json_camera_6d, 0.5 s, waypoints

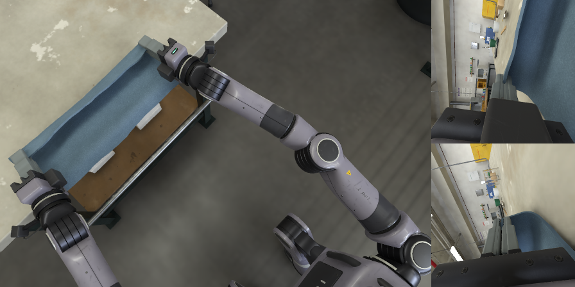R -171 -245 698, -80 -54 28, 11 33 94, 6. L -428 32 624, -66 -69 31, 9 34 94, 3. Camera 1521, 0 -24 -97
{"right": {"position": [-0.171, -0.245, 0.698], "rotation": [0.594, -0.779, 0.203, 0.106, 0.326, 0.940], "gripper": 0.006}, "left": {"position": [-0.428, 0.032, 0.624], "rotation": [0.747, -0.646, 0.157, 0.093, 0.335, 0.938], "gripper": 0.003}}

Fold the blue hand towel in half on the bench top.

{"right": {"position": [-0.140, -0.209, 0.703], "rotation": [0.596, -0.778, 0.201, 0.159, 0.360, 0.919], "gripper": 0.000}, "left": {"position": [-0.396, 0.072, 0.630], "rotation": [0.745, -0.648, 0.159, 0.135, 0.380, 0.915], "gripper": 0.000}}
